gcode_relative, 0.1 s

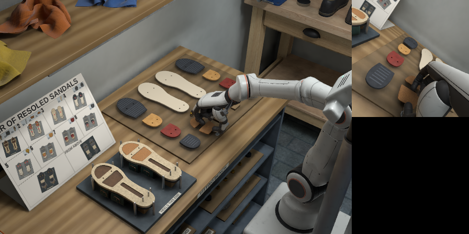R 509 -71 844, -1 0 -100, 100 -3 -1, 20, tips 24 38 155, 24 95 156, 9 62 100, -14 57 90, -30 56 81. Base. Camera -232 1146 2130, 45 -61 -66, -79 -61 2

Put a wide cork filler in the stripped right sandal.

G91 G1 X2.7 Y15.7 Z6.8 A0.0 B0.0 C0.0 S4.6
M100 (middle) 0.0 0.0 -1.0
M100 (ring) 0.0 0.3 -1.2
